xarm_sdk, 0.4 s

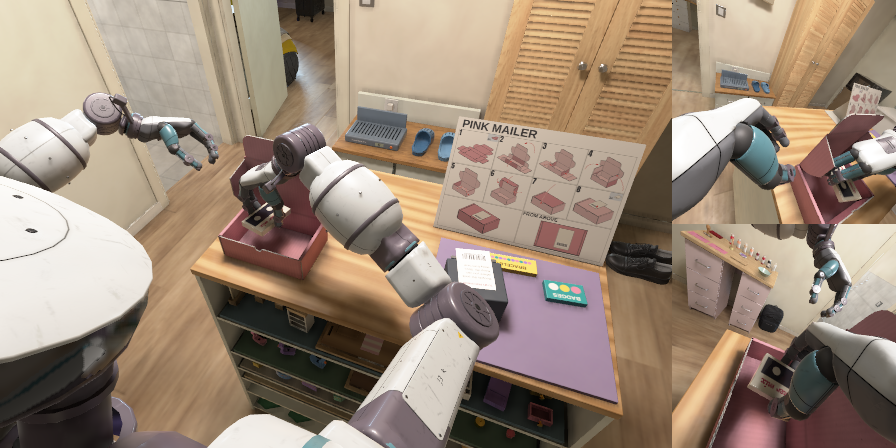R 682 190 1006, 0 2 -100, 22 98 2, 64, tips 22 14 153, 29 98 155, 6 98 155. L 743 394 1084, -17 -77 -61, -98 15 9, 34, tips 21 -31 153, 30 -85 155, 6 -85 154. Base. Camera 78 -266 1649, 67 29 -68, 38 -93 -3
right.set_servo_cartesian([682.2, 190.3, 1006.0, 178.8, -0.1, 167.3])
right.set_gripper_position(456)
right.move_thumb(22.1, 13.8, 153.3)
right.move_index(29.2, 98.0, 154.6)
right.move_middle(6.3, 98.0, 154.9)
left.set_servo_cartesian([742.7, 393.9, 1084.4, 171.7, -51.8, -92.1])
left.set_gripper_position(242)
left.move_thumb(21.5, -30.9, 153.1)
left.move_index(30.0, -85.0, 154.7)
left.move_middle(5.7, -85.3, 154.3)
base.move(0.0, 0.0, 0.0)

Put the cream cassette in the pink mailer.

right.set_servo_cartesian([681.9, 189.9, 967.1, 178.8, -0.1, 167.3])
right.set_gripper_position(350)
right.move_thumb(22.2, 29.6, 151.6)
right.move_index(28.8, 88.9, 153.6)
right.move_middle(6.7, 91.3, 153.7)
left.set_servo_cartesian([742.7, 394.0, 1084.4, 171.7, -51.8, -92.1])
left.set_gripper_position(239)
left.move_thumb(21.3, -30.8, 153.8)
left.move_index(29.7, -85.0, 155.1)
left.move_middle(6.2, -85.5, 154.1)
